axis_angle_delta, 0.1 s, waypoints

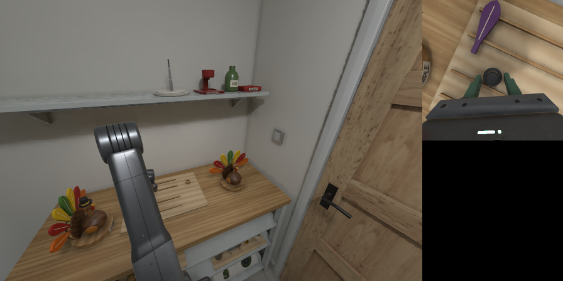R 630 97 896, 33 19 -93, 50 -87 0, 50. Base. Camera -82 -34 1569, 84 -34 -42, -37 -93 0

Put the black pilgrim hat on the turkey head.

position: 0.2 0.1 -0.5; rotation: -1.00 -0.02 0.04 0.3
base: 0.0 0.0 0.0
